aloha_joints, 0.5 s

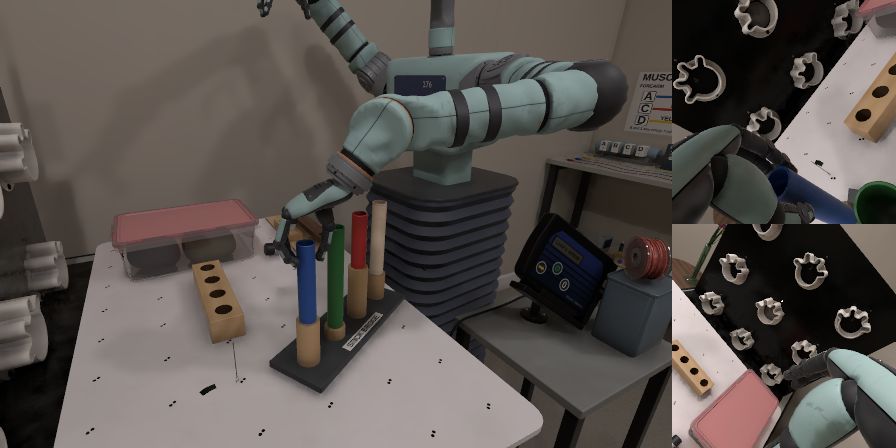R joints 142 58 -86 98 -109 106 -143, 428 -67 557, 0 0 -100, 100 0 0, 81, tips 13 -10 103, 18 89 104, 3 89 105. L joints 67 73 -65 86 94 -52 30, 600 337 197, 2 -2 -100, -97 26 -3, 25, tips 13 -19 105, 19 -57 106, 3 -55 105. Torso joints 272. Base. Camera 814 762 429, -49 -79 -36, -85 52 1
[1.166, 1.278, -1.126, 1.498, 1.635, -0.901, 0.530, 0.31, 0.013, -0.019, 0.105, 0.019, -0.057, 0.106, 0.003, -0.055, 0.105, 2.476, 1.017, -1.502, 1.716, -1.909, 1.851, -2.504, 1.00, 0.013, -0.010, 0.103, 0.018, 0.089, 0.104, 0.003, 0.089, 0.105, 0.272, 0.000, 0.000, 0.000]

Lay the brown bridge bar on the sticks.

[1.222, 1.301, -1.113, 1.527, 1.683, -0.979, 0.569, 0.66, 0.013, -0.006, 0.105, 0.018, -0.072, 0.106, 0.003, -0.072, 0.105, 2.476, 1.019, -1.501, 1.717, -1.909, 1.851, -2.504, 1.00, 0.013, -0.010, 0.103, 0.018, 0.089, 0.104, 0.003, 0.089, 0.105, 0.272, 0.000, 0.000, 0.000]
